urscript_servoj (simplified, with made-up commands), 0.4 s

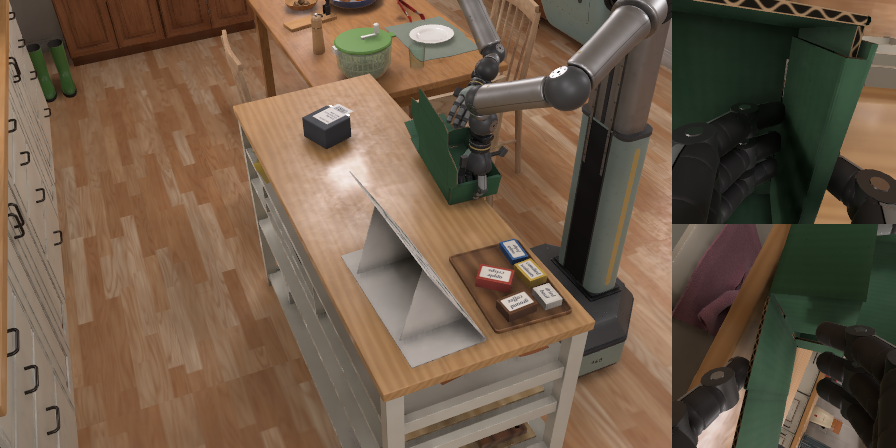R joints 35 61 -122 118 54 -12 23, 369 -155 73, 74 53 -42, 17 46 87, 46, tips 0 -32 145, 23 31 147, 0 31 147, -23 31 147. L joints 74 27 -110 98 -62 -22 69, 455 114 24, 7 0 -100, 0 100 0, 4, tips 0 13 145, 23 -7 145, 0 -8 145, -23 -9 145. Torso joints 923. Base. Camera 1317 1542 1259, -23 -74 -63, -93 35 -7
right: servoj([0.6184, 1.0628, -2.1275, 2.0542, 0.9493, -0.2047, 0.4072])
right: rq_move(163)
right: set_thumb([0.000, -0.032, 0.145])
right: set_index([0.023, 0.031, 0.147])
right: set_middle([0.000, 0.031, 0.147])
right: set_ring([-0.023, 0.031, 0.147])
left: servoj([1.2883, 0.4701, -1.9271, 1.7108, -1.0879, -0.3815, 1.2019])
left: rq_move(248)
left: set_thumb([0.000, 0.013, 0.145])
left: set_index([0.023, -0.007, 0.145])
left: set_middle([0.000, -0.008, 0.145])
left: set_ring([-0.023, -0.009, 0.145])
set_torso([0.923])
set_base([0.000, 0.000, 0.0000])

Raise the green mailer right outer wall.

right: servoj([0.5821, 1.0754, -2.1160, 2.0557, 0.9608, -0.1825, 0.4170])
right: rq_move(165)
right: set_thumb([0.000, -0.031, 0.145])
right: set_index([0.023, 0.030, 0.146])
right: set_ring([-0.023, 0.030, 0.146])
left: servoj([1.2883, 0.4667, -1.9270, 1.7069, -1.0919, -0.3802, 1.2057])
left: rq_move(255)
left: set_thumb([0.000, -0.014, 0.129])
left: set_index([0.023, 0.004, 0.140])
left: set_middle([0.000, 0.006, 0.140])
left: set_ring([-0.023, 0.002, 0.140])
